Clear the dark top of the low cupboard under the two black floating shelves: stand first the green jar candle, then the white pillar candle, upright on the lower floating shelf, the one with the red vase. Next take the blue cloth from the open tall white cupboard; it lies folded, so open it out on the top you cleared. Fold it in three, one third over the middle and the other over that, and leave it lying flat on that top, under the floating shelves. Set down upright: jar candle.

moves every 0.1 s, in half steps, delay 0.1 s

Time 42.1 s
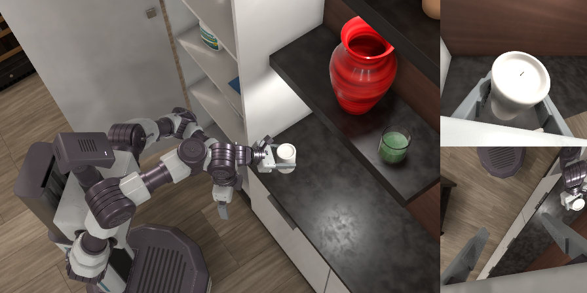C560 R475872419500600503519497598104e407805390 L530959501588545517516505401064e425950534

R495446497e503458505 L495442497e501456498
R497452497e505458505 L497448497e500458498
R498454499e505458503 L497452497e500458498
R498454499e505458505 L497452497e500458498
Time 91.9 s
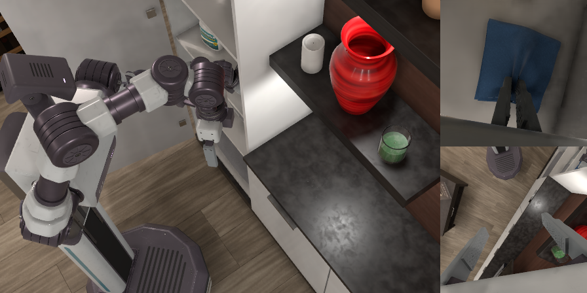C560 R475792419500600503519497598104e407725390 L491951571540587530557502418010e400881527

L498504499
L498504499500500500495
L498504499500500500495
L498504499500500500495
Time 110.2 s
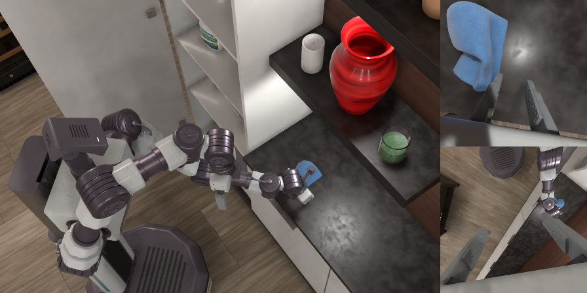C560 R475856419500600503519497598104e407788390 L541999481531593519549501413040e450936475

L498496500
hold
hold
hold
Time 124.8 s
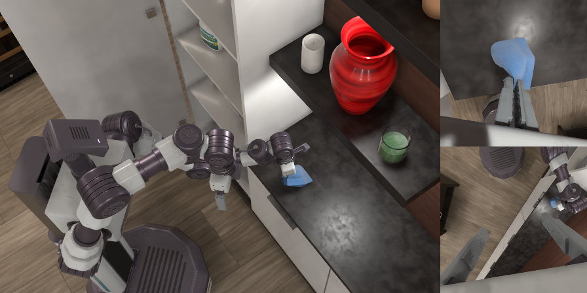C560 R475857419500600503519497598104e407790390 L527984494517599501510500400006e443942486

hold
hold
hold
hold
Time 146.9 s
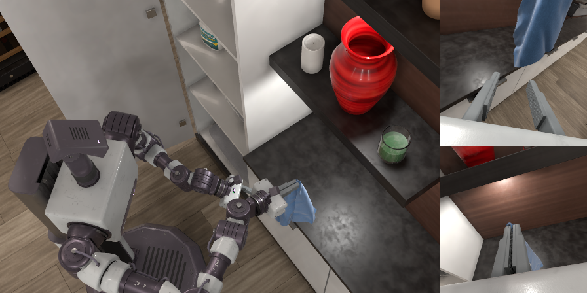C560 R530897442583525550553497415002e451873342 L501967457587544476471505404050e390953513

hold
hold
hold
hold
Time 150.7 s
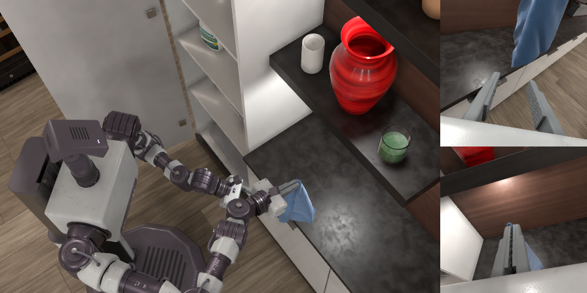C560 R530897442583525550553497415002e451873342 L501967457587544477472505404051e390954513

R510496533500504500500 L502488510500486498500
R511496536e516494541 L502486508500484498500
R511496536500504500500 L502488510500484498500e492514440
R511496536500504500500 L502488510500484498500
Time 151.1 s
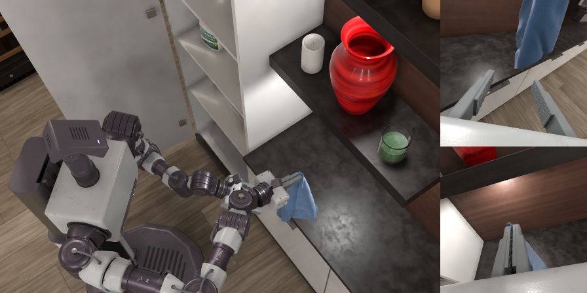C560 R533897450584525549551497414002e455872352 L502965459589543485481505402070e387957501

R511494536500504500500 L502488510501484498500
R511498536500504500500 L502488510501484498500
R511496536502504500500 L502486510501484498500
R510496535502504500500 L502486510500484498500
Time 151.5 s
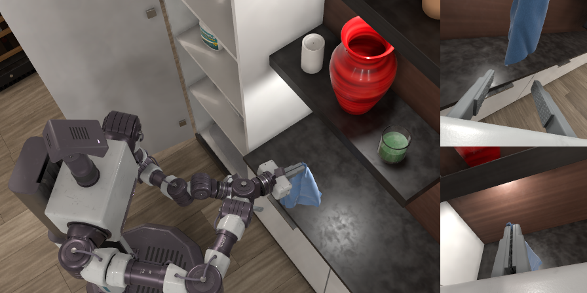C560 R535897457585525547549497413002e457872358 L502963461591542494491506401070e386958492

R511494536500504500500 L500486508499484496500
R511494536500504500500 L500486508499484496500
R511494536 L500488510501484498500
R511496536500504500500 L502486510501484498500
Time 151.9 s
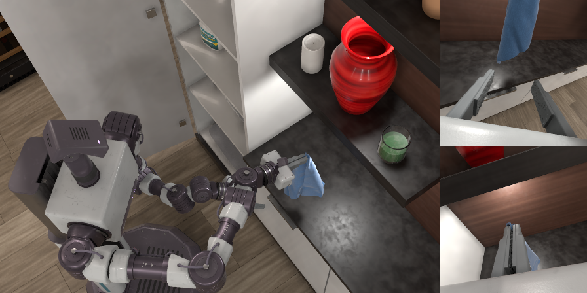C560 R539896465586525544546498411002e459872369 L503960463592540505503505400070e385959479

R511498536 L502486510500484498500
R511498536500504500500 L500486510500484498500
R510496535 L500488508500484498500
R507496527500504500500 L499490506501488498500
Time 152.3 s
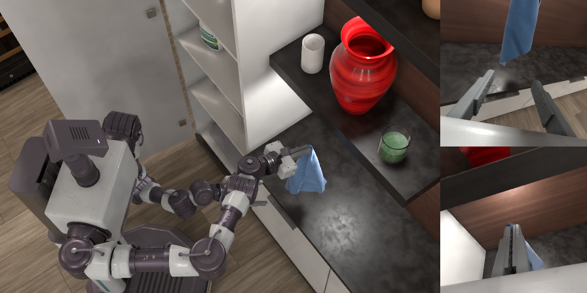C560 R541896472587526543545498411002e460872377 L503958466591539513512505401070e386959472

R504496517 L499492504500492498500
R500498508 L499496502500494500500
hold
L498498499
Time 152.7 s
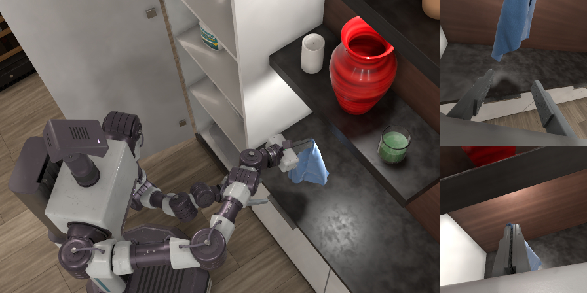C560 R543896476587526541543498410002e459872382 L503957467590538520519505402070e387958466

hold
hold
hold
hold
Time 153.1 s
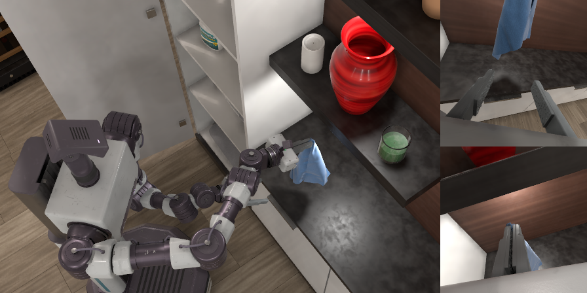C560 R543896476587526541543498410002e459872382 L503957467590538520520505402070e387958466

hold
hold
hold
hold
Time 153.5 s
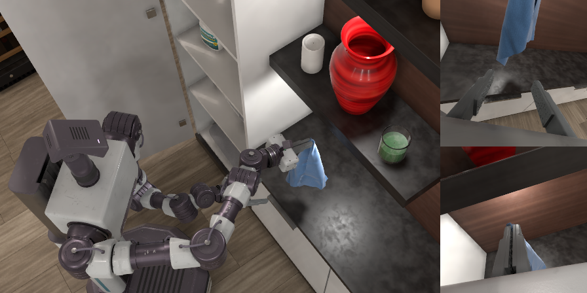C560 R543896476587526541543498410002e459872382 L503957467590538520520505402070e387958466

hold
hold
hold
hold
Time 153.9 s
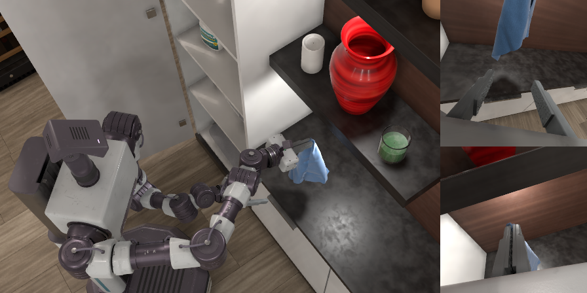C560 R543896476587526541543498410002e460872382 L503957467590538520520505402070e387958466

hold
hold
hold
hold
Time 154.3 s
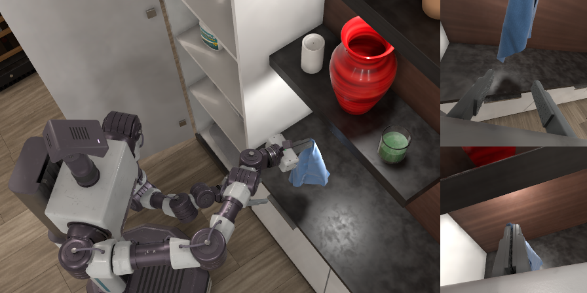C560 R543896476587526541543498410002e460872382 L503957467590538520520505402070e387958466

hold
hold
hold
hold
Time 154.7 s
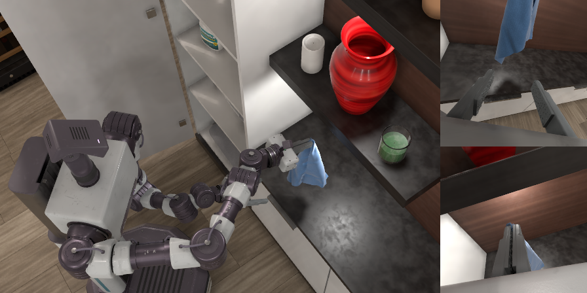C560 R543896476587526541543498410002e460872382 L503957467590538520520505402070e387958466

hold
hold
hold
hold
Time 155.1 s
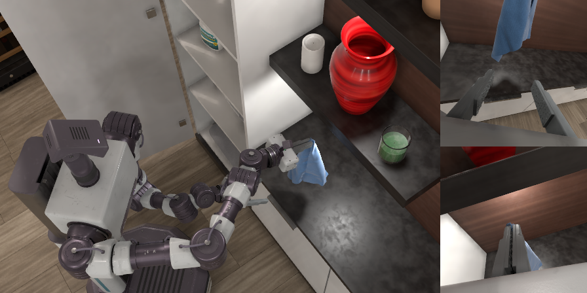C560 R543896476587526541543498410002e459872382 L503957467590538520520505402070e387958466

hold
hold
hold
hold
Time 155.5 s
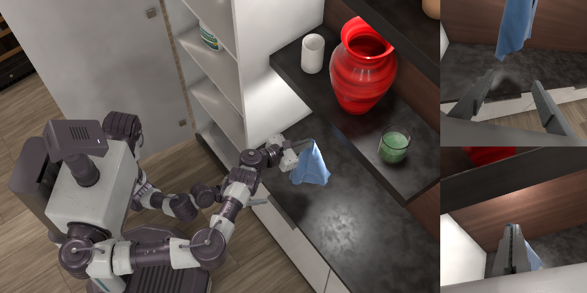C560 R543896476587526541543498410002e459872382 L503957467590538520520505402070e387958466

hold
hold
hold
hold
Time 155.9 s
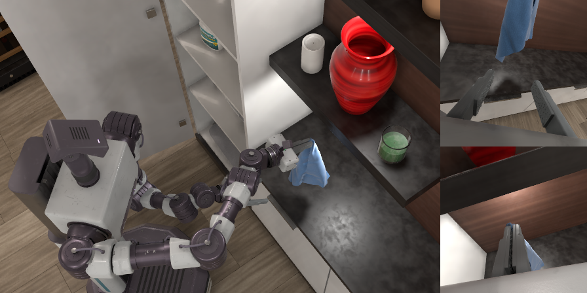C560 R543896476587526541543498410002e459872382 L503957467590538520520505402070e387958466

hold
hold
hold
hold
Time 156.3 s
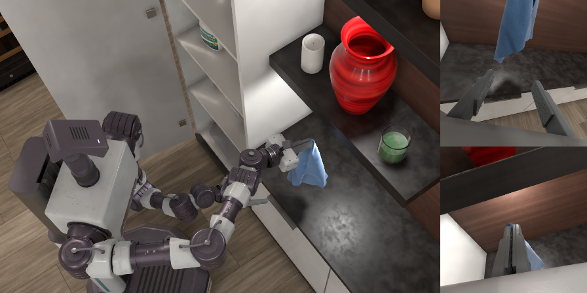C560 R543896476587526541543498410002e459872382 L503957467590538520520505402070e387958466

hold
hold
hold
hold
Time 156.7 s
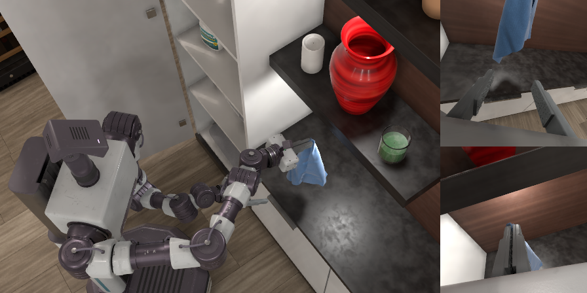C560 R543896476587526541543498410002e460872382 L503957467590538520520505402070e387958466

hold
hold
hold
hold
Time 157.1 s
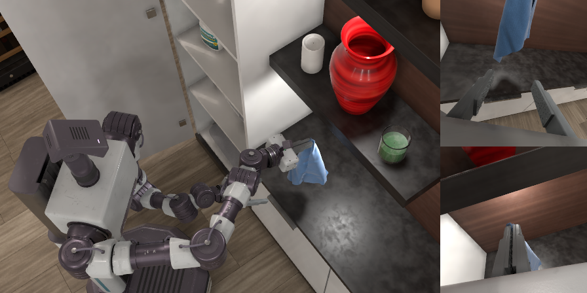C560 R543896476587526541543498410002e459872382 L503957467590538520520505402070e387958466

hold
hold
hold
hold
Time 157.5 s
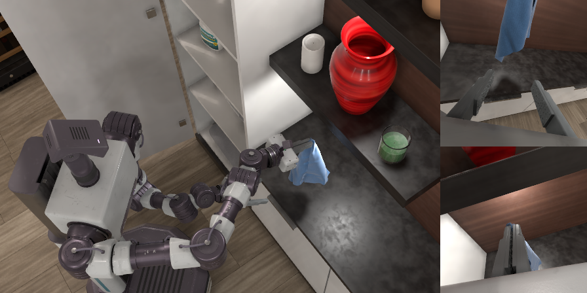C560 R543896476587526541543498410002e459872382 L503957467590538520520505402070e387958466

hold
hold
hold
hold
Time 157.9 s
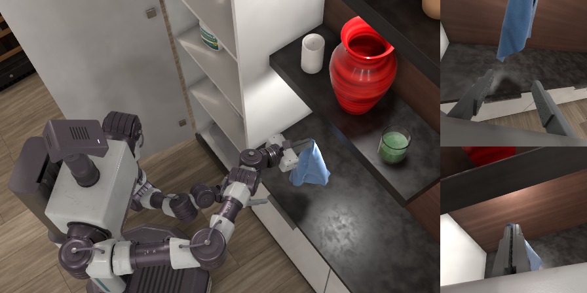C560 R543896476587526541543498410002e459872382 L503957467590538520520505402070e387958466

hold
hold
hold
hold
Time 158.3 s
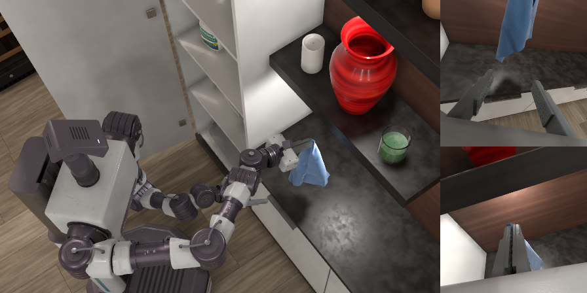C560 R543896476587526541543498410002e459872382 L503957467590538520520505402070e387958466

hold
hold
hold
hold
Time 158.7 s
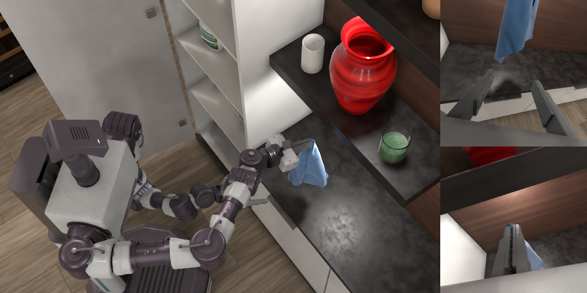C560 R543896476587526541543498410002e459872382 L503957467590538520520505402070e387958466

hold
hold
hold
hold
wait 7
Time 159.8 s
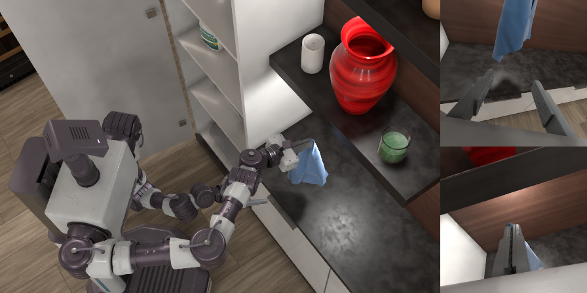C560 R543896476587526541543498410002e459872382 L503957467590538520520505402070e387958466

hold
hold
hold
hold
